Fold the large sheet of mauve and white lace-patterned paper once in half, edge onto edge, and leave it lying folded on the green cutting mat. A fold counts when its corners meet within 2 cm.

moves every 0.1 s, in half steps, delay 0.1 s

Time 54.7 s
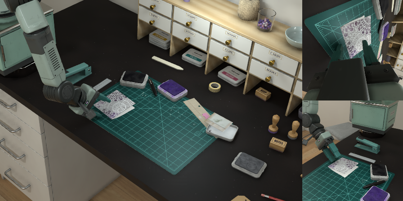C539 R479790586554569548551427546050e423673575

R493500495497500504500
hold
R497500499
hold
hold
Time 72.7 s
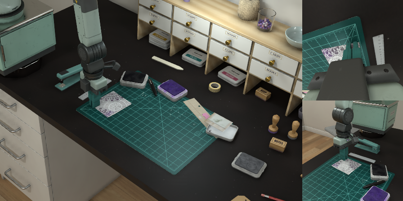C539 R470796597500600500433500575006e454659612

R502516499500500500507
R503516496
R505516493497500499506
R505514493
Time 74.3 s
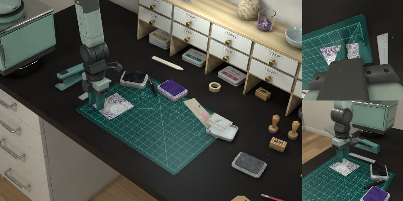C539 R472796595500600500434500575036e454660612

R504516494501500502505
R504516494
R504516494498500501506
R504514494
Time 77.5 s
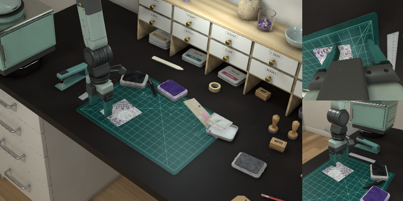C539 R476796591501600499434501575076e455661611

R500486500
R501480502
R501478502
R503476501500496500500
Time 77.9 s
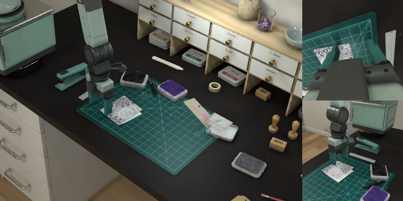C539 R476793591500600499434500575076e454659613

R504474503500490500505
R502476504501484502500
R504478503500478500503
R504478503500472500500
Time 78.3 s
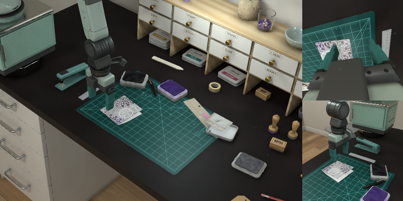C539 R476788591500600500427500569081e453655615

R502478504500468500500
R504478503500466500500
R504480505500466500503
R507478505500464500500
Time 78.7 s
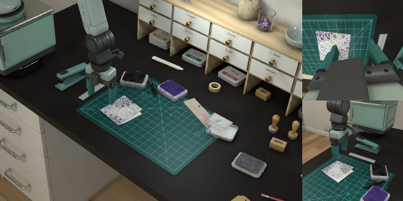C539 R477783592500600499413500549079e450651615

R508480507500464500504
R506484508501466502500
R506484508501466502500
R508484507500466500500
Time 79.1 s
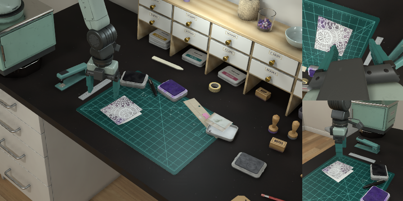C539 R478779594500600500403500524083e448648616

R508486507500466500504
R508488507500466500500
R508488507500466500500
R508490507500466500500
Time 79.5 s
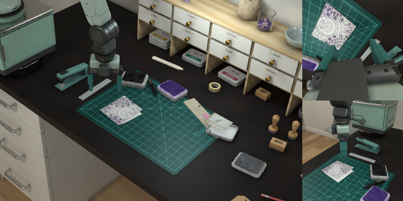C539 R480776595500600499400500498087e447646616

R508490507500466500503
R508492507502466499500
R508492507502466499500
R506494508500466500500
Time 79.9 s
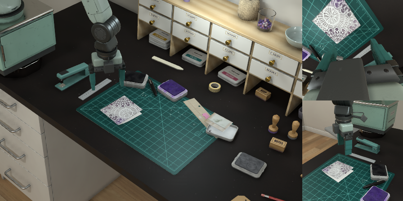C539 R482774597500600500404500472090e445645615

R505494506500466500503
R505494506500466500500
R507496505500466500500
R504498505500470500500
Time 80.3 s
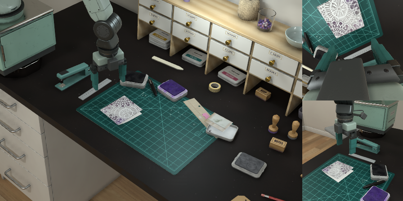C539 R483773598500600500414500449093e444644614

R502498504500476500500
R502498504500482500500
R502500504500488500500
R500500500500494500500
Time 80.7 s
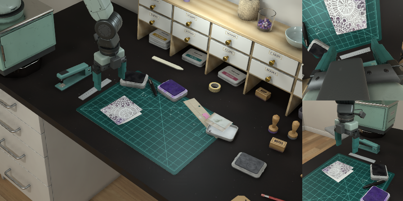C539 R484773599500600500424500435093e443644613

hold
hold
hold
R503502496500500500497
R506506490500500500493
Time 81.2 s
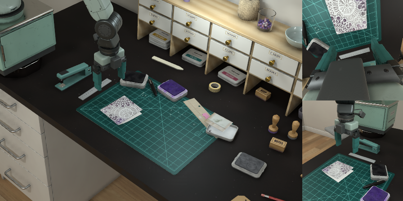C539 R484773599500600500425500434093e443644613

R509510482
R512514474500502500496
R516518473
R518522472500502500496
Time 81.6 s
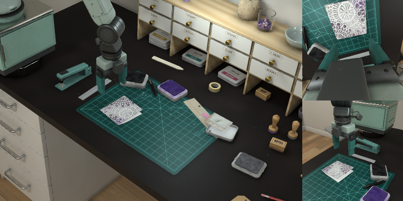C539 R486775595500600500425500434082e444647611

R516526473
R516528473500502500496
R513530476e509532478
R510530480500502500496e508532480
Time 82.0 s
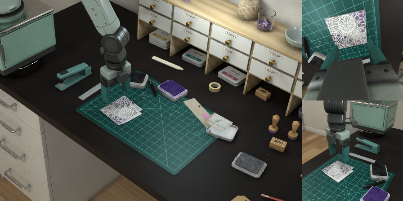C539 R490781589500600500424500435074e447654607

R508530485e511530486
R508528489e512526492
R504526494e508520494
R501522497499502498500e507516497
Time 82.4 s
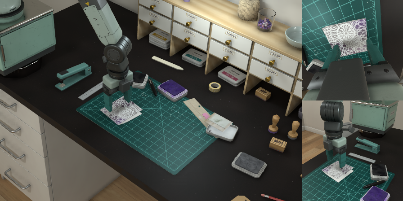C539 R491787586500600501423500436070e449660603

R499516498e505510497
R500510500e504508498
R500504500e502504499
Re500502500
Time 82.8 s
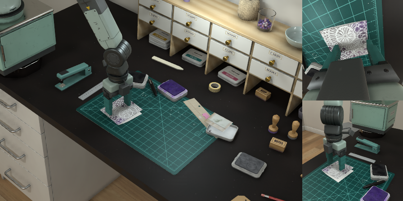C539 R491790586501600500423501436070e450663603

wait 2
R500502500
R500508500
R500512500
R500512500
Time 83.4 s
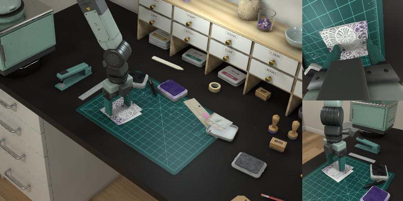C539 R491791586501600500423501436070e450664602

R500510500
R500510500
R502512499
R502512499
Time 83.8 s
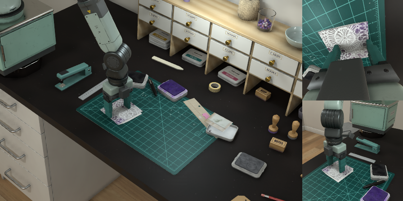C539 R491794586501600500423501436070e451665602

R500510500
R500506500
R500504500
R499504498
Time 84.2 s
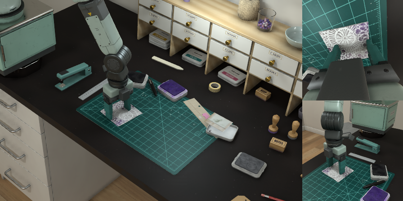C539 R491796586501600500423501436070e452667602

R499506498
hold
R500504500
R500500500
hold
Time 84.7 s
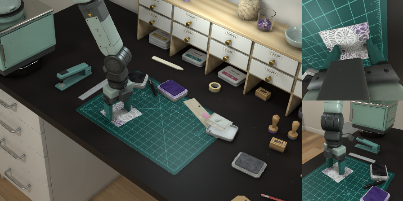C539 R491796585500600500423500436070e452668602

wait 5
R500502500
R500504500
R498506501
hold
hold
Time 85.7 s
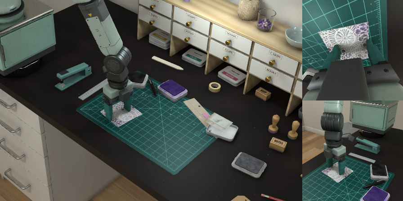C539 R491796585500600500423500436070e452668602

hold
hold
R500504500
hold
R498506501500500500494
R497506499
R496504497
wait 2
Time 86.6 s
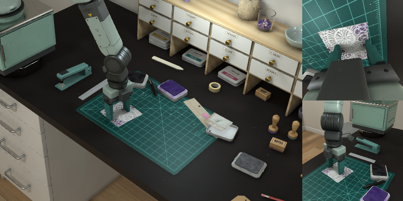C539 R491796585500600500423500436064e452668602

R498506501
hold
R498504501
R498504501500500500505
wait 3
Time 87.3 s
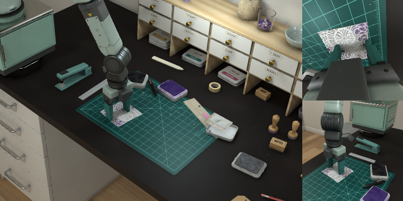C539 R491796585500600500423500436068e452668602

R498504501500500500496
hold
hold
hold
R500506500
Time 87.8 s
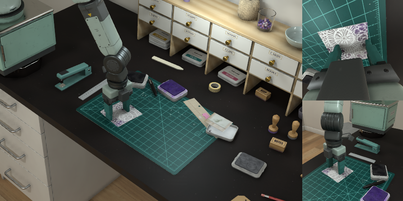C539 R491796585500600500423500436065e452668602

hold
hold
R498506501500500500495
R497506499
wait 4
R498504501
R498504501500500500504
R500506500
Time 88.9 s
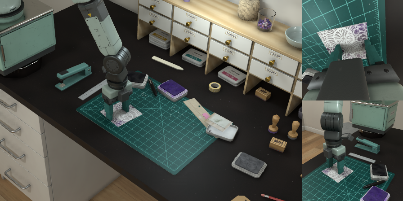C539 R491796585500600500423500436061e452668602

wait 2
R498506501500500500504
R498506501500500500504
R500506500500500500496
hold
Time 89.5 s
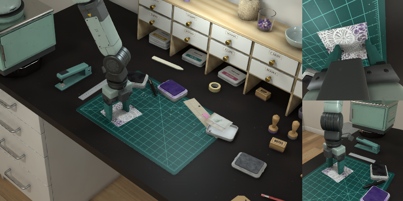C539 R491796585500600500423500436064e452668602

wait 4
R498510501
R498512501500500500504
hold
R498514501
hold
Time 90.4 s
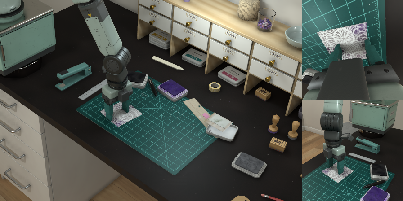C539 R491796585500600500423500436061e452668602

R498514501500500500497
hold
R497514499500500500491
hold
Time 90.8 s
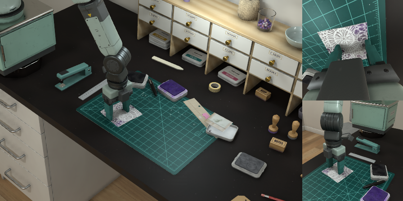C539 R491796585500600500423500436063e452668602

R496514500
hold
hold
hold
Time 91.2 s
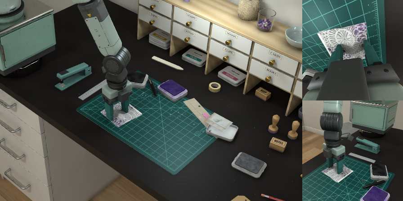C539 R491796584500600500423500436056e452668601

R498514501500500500505
hold
hold
R496514500500500500497
hold
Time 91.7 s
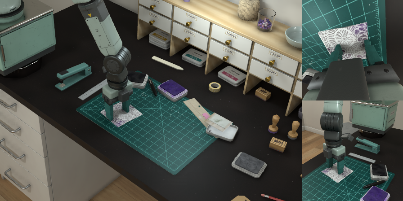C539 R491796585500600500423500436060e452668602

hold
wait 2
R496510500
R496506500500500500503
R496500500
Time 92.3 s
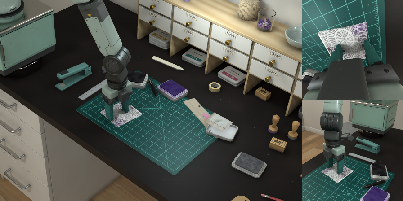C539 R491796584500600500423500436057e452668601

R497490499
R500480500500500500496
R501474502
R501470502500500500495
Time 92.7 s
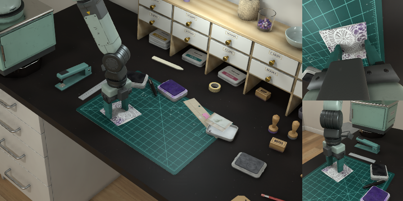C539 R490794585500600500423500436061e451666602

R500468500500500500514
R499468503500500500507
R498468505500500500512
R499468507
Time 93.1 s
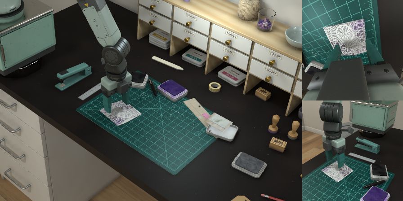C539 R490787585500600500423500436073e449661603

R498468510
R495470513501500502506
R492472515501500502511
R489476519
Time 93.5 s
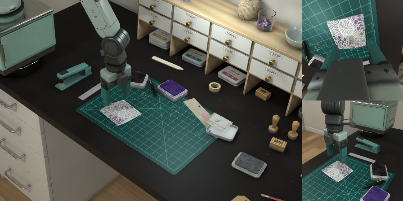C539 R489780587500600500423500436079e447655605

R490478520500500500505
R487482524
R487484524500500500505
R487488524
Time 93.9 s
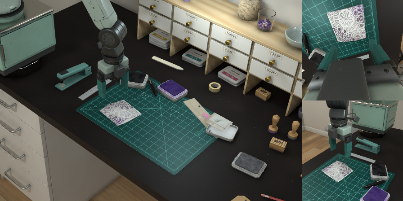C539 R487776592500600500423500436089e445650609

R487490524500500500505
R489494523
R490494520
R492496515
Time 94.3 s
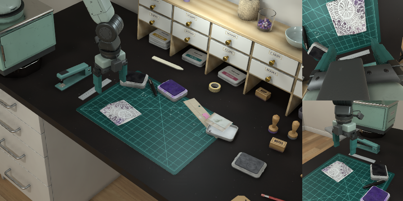C539 R484774597500600500423500436094e444646612

R494498512
hold
hold
hold
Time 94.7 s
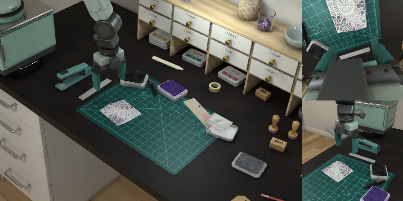C539 R483773599500600500423500436094e444644613

hold
hold
hold
hold
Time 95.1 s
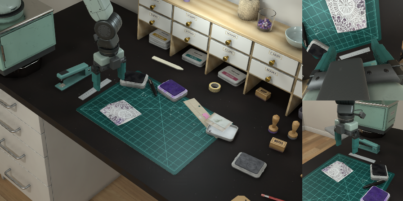C539 R483773599500600500423500436094e444645613

hold
hold
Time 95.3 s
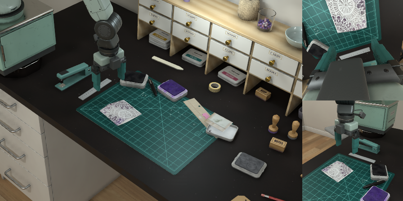C539 R483773599500600500423500436094e444645613

hold
hold
hold
hold
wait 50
done
